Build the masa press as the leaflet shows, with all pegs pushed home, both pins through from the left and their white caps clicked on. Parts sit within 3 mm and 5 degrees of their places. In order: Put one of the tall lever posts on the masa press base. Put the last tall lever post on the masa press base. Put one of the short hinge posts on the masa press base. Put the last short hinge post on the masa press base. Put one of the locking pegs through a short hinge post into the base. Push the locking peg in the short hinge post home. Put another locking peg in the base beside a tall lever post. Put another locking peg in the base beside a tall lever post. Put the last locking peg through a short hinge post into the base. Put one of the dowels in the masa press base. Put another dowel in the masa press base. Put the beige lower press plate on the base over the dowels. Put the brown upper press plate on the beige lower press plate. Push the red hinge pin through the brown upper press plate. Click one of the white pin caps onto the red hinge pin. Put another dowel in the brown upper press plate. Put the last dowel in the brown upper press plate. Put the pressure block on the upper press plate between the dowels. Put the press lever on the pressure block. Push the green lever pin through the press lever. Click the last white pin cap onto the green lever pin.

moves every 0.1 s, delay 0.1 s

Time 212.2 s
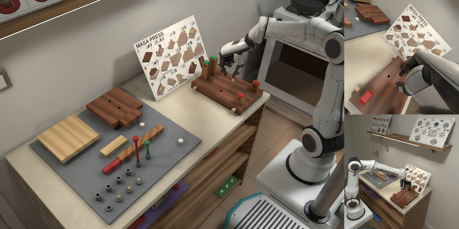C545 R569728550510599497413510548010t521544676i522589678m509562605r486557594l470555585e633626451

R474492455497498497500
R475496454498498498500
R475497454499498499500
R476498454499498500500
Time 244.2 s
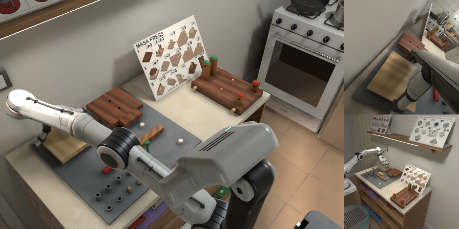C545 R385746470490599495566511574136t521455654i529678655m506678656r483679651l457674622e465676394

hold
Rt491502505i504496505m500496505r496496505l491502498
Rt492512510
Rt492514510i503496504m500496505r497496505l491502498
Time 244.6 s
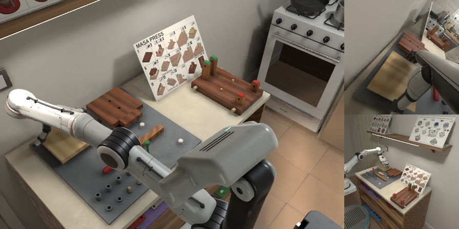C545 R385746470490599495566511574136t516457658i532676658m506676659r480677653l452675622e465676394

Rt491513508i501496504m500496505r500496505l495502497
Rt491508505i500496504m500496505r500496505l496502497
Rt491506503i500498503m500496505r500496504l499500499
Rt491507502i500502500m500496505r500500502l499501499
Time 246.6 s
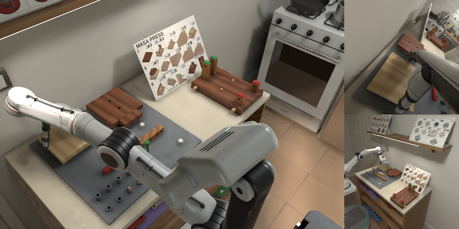C545 R385744470490599495566511574136t496485671i536690652m506692662r476695649l446675621e465676394

Ri501506494m500505498r499508491
Ri501506493m500504498r499506494
Ri501507493m500504498
Ri501507492m500504497
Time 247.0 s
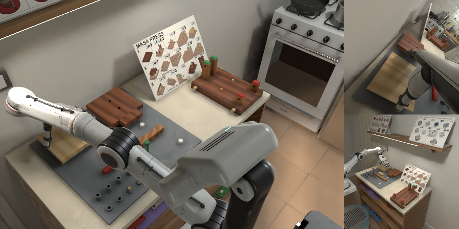C545 R385744470490599495566511574136t496488672i537697644m506701658r475706638l446675621e465676394

Rm500504498
Rm500504498
Rm500503498
Rm500504497
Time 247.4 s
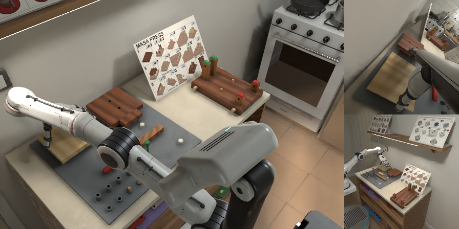C545 R385744470490599495566511574136t497489672i538704637m506707654r475706639l446675621e465676394

Rm500504497
Rt499491497
Rt498480492m500503498
Rm500503498
Rm500503498
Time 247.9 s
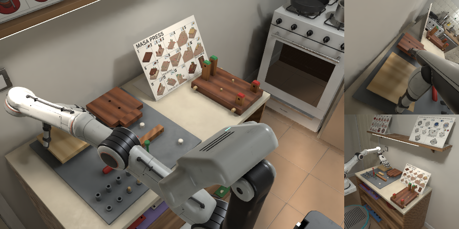C545 R385744470490599495566511574136t495475667i538704637m506712650r475706639l446675621e465676394

hold
hold
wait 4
R501501500
R501504501
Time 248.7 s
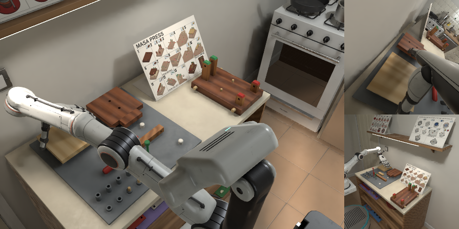C545 R385744470490599495566511574136t494469664i538704637m506714649r475706639l446675621e465676394

R500507502500500499500
R500509502
R499511502500500499500
R499511503501500499500
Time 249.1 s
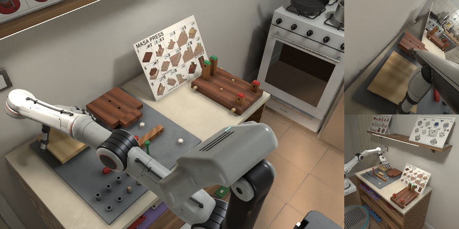C545 R385749471491599495567510574136t494469664i538704637m506714649r475706639l446675621e463680395

R499510503501500499500
R500509502500500499500
R500507502
R500505502
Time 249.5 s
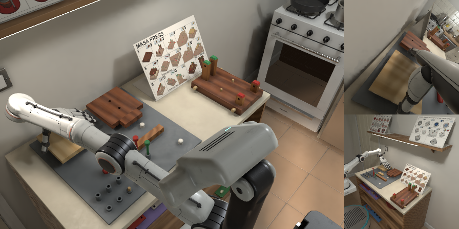C545 R384753472493600495567508574136t494469664i538704637m506714649r475706639l446675621e461686396

hold
R501500500
hold
hold
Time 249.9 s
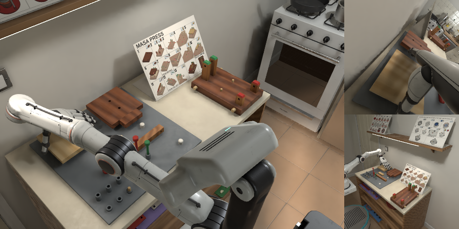C545 R383754472493600495567508574136t494469664i538704637m506714649r475706639l446675621e461687396

Rt502517507i499496505m500494505r502494507
Rt503523509i497497504m500489510r503490510
Ri497497504m499489510r503490510
Rt499517505i498496505m499488510r502489510
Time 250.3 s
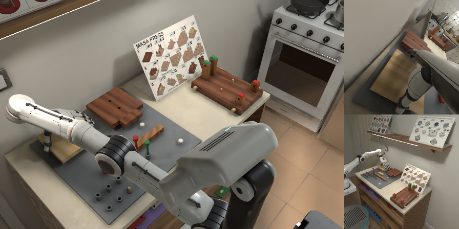C545 R383754472493600495567508574136t497486671i536700642m506704658r477697648l446675621e461687396

Rt498514503m500488509r502489509
Ri499496505m500488509
Ri499494506m500488508
Rt499515504i499492508m500487508r502493506
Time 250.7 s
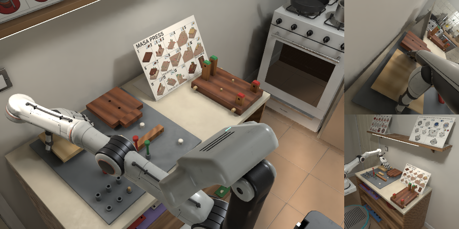C545 R384753473493600496567508574136t496485670i534694649m506698663r478693651l446675621e461687396

Rt500516505i499490509
Ri499489509m499491507r501495504
R501502498t501517506i499489509m499492506
hold
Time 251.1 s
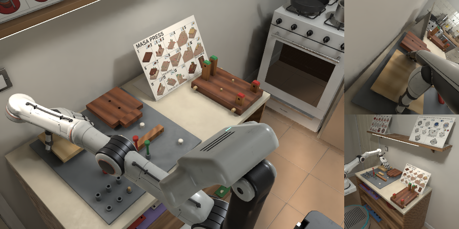C545 R384753473494600496567507574136t496484670i534690653m506696665r479692653l446675621e461687396

R500503498499500500500
hold
hold
R501502498
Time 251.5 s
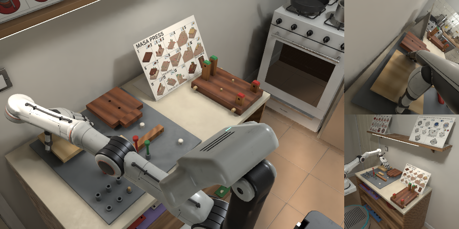C545 R384753473494600496567507574136t495483670i534689653m506695665r479691653l446675621e460688396

R501501498
R500499498
R500498498499500501500
R501497499
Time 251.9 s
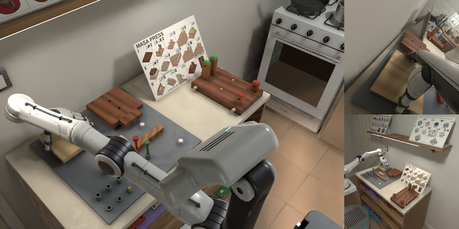C545 R384752473494600496567507574136t496484670i534688654m506694666r479690654l446675621e461688396

R501496499
R501495499
R501495499m500492505r501496503
R501497500t500513504i500495504m500490506r501495503
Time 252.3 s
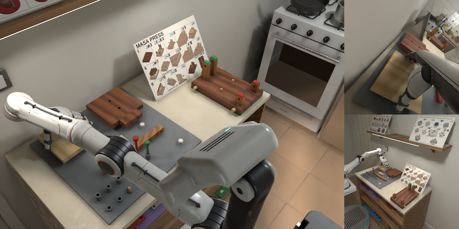C545 R383750472494600496567507574136t496490673i533683659m505693666r479687656l446675621e461688396

R501498501t500510503m500489507
Rt501505501m500489506
Rt502498500i499494504
R501501498m500493504
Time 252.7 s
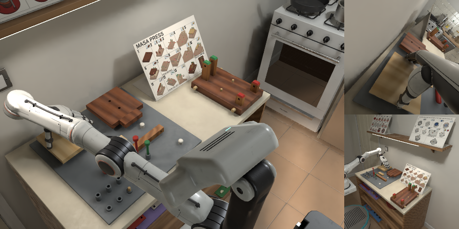C545 R384749473493600495567508574136t496495674i533679662m505685671r480684658l446675621e460689397

hold
Rt501502501i499497502m500494503
R501500498i500496502m500493503
R504493498i500495503m500493503
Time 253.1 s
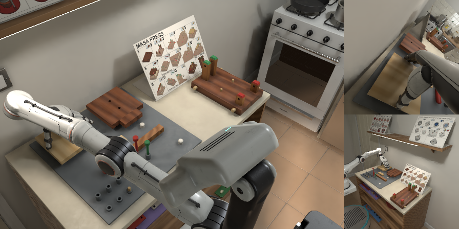C545 R384749473494600496567507574136t497494674i533674665m505681674r480684658l446675621e460689397

R507484498500500500500t500502500i500494503m500493503
R512474501502500499500t499500500i499494504m500494503
R518470504504500496500t500499500m500495503
R525471508507500493500
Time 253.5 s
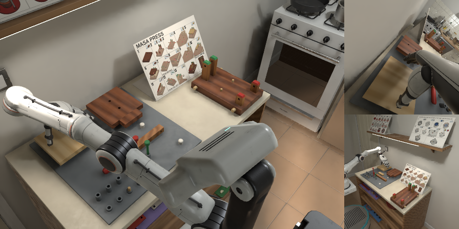C545 R388740473496600499567503574136t496495674i532667669m505672678r480684658l446675620e463680395

R529475512509500490500
R532478516511500488500
R533482519512500487500
R534484520513500486500
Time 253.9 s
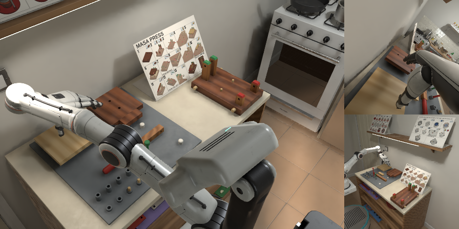C545 R401731481511598514565482574136t497494674i532666669m505671679r480684658l446675620e467670393

R533486521513500486500
R532490523513501487500
R531495524513501487500
R531497525514500487500
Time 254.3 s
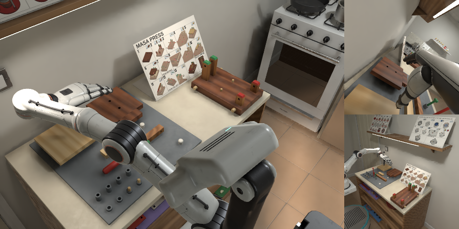C545 R416726492529590532560457567136t497494674i532666669m505671679r480684658l446675620e470667393

R530498525514500488500
R529499524513501488500
R526500522512501489500
R521500517509500492500
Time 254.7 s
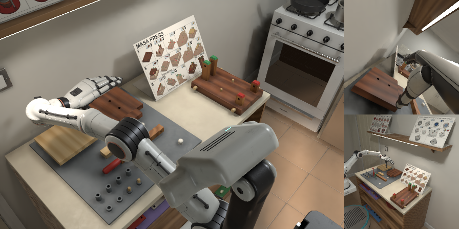C545 R428725503544576548551435557136t497494674i532666669m505671679r480684658l446675620e471667396

R515499512506500494500
R509498506504500497500
hold
hold
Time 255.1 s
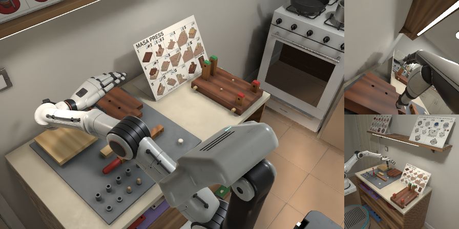C545 R432724506547571552547430553136t497494674i532666669m505671679r480684658l446675620e472667397

hold
Rt500498498i499493503m500504497r500490506l502498504
Rt501503500i499487506m500491503r501488507l504498503
Rt503518504i500487506m499486505r500488507l507498503
Rt502515504i502487505m498486505r497487506l502497504
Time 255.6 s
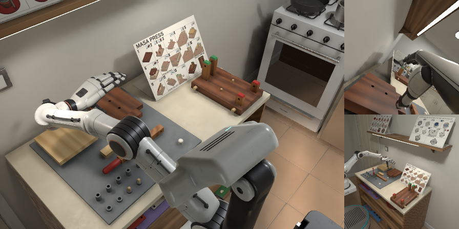C545 R432724506547571552547430553136t498496674i531656674m505667680r481673664l449673624e472667397

Ri505486504m497486503r493486506l495490509
Rt500503500i506486504m500486503r493486505l495490509
Ri505486503m502486503r496486505l495490509
Rt501502500i502486502m502486502r499486504l496489508
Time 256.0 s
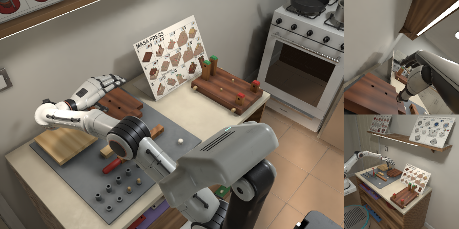C545 R432724506547571552547430553111t499510677i537639680m504647685r473656671l446663633e472667397

Rt502506500i499486502m501486501r501486503l496489508
Rt503511500i498486501m500486501r501486503l497489507
Rt503514500i498486501m500486500r502486502l497488506
Rt503515499i498486500m500486499r502486502l497488506
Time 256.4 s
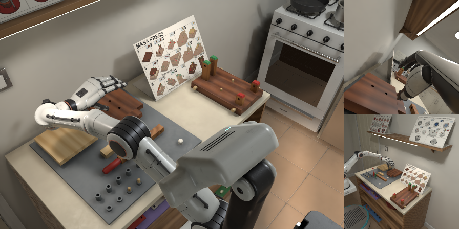C545 R432724506547571552547430553084t502519677i537619682m505629687r474637676l441649643e472667397

Rt503512499i498486499m501486499r502486501l499488505
Rt502510499i498486499m501486499r502487500l501489505 B500505500
Rt502508498i498487498m501486498r502487500l503489504 B500514500
R500499499t502507498i498487497m500486497r502487499l504490504 B499525500
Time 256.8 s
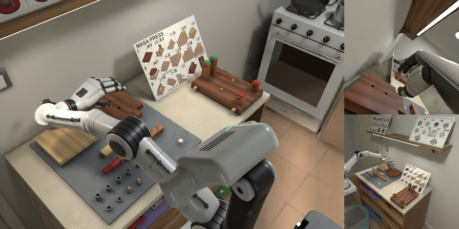C545 R431724506547571552547430553050t505535676i534601681m506610685r477619677l440633650e470667395

Ri498487497m500486497r502487499l505490503 B499535500
Ri499487497m500487497r502487498l505490503 B499544500
Ri499487496m500487496r502487498l505490502 B499551500
Ri499487495m500487495r501487497l504489502 B499557499
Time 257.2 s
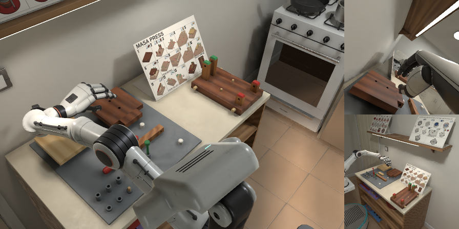C545 R420724494547571552547430553026t507540674i532584677m506592681r479602675l446620655e458667382

Ri498488495m500487495r501487497l504489501 B499562499
Ri498488494m501488494r501488496l504489501 B499567500
Ri498488494m501488494r502488496l505490500 B499569500
Ri499489493m501488493r502488495l505490500 B499568500
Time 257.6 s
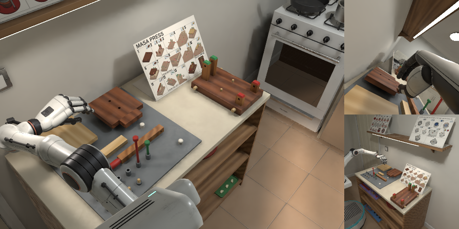C545 R400724474547571552547430553010t507540674i530567670m507576674r481585671l451605656e438667362

Ri499489493m500489493r502488495l505490499 B499566500
Ri499491494m500489492r502489494l504490499 B499564500
Ri499494495m500490492r502489494l504490498 B499560499
Ri500496496m500490492r501489493l504490498 B499554499
